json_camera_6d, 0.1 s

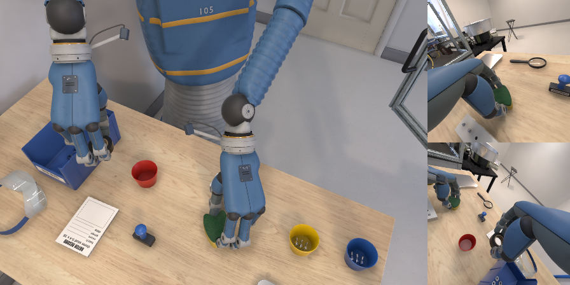R -290 2 894, 0 61 79, 4 79 -61, 51, tips 27 33 198, 42 108 200, 11 112 199, -19 69 90. L 18 220 928, -24 70 67, -35 -71 62, 61, tips 27 -33 199, 42 -120 200, 11 -120 200, -18 -65 101. Camera 1761, 0 -61 -79
{"right": {"position": [-0.290, 0.002, 0.894], "rotation": [0.999, -0.037, 0.023, 0.043, 0.789, -0.612], "gripper": 0.051, "thumb": [0.027, 0.033, 0.198], "index": [0.042, 0.108, 0.200], "middle": [0.011, 0.112, 0.199], "ring": [-0.019, 0.069, 0.090]}, "left": {"position": [0.018, 0.220, 0.928], "rotation": [-0.906, 0.084, -0.414, -0.347, -0.706, 0.618], "gripper": 0.061, "thumb": [0.027, -0.033, 0.199], "index": [0.042, -0.120, 0.200], "middle": [0.011, -0.120, 0.200], "ring": [-0.018, -0.065, 0.101]}}

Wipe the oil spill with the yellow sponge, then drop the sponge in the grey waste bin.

{"right": {"position": [-0.290, 0.002, 0.893], "rotation": [0.999, -0.036, 0.023, 0.043, 0.789, -0.613], "gripper": 0.036, "thumb": [0.028, 0.050, 0.195], "index": [0.040, 0.100, 0.198], "middle": [0.011, 0.104, 0.197], "ring": [-0.019, 0.069, 0.090]}, "left": {"position": [0.035, 0.217, 0.930], "rotation": [-0.907, 0.088, -0.412, -0.347, -0.709, 0.614], "gripper": 0.045, "thumb": [0.027, -0.042, 0.198], "index": [0.041, -0.116, 0.199], "middle": [0.011, -0.115, 0.199], "ring": [-0.018, -0.066, 0.099]}}
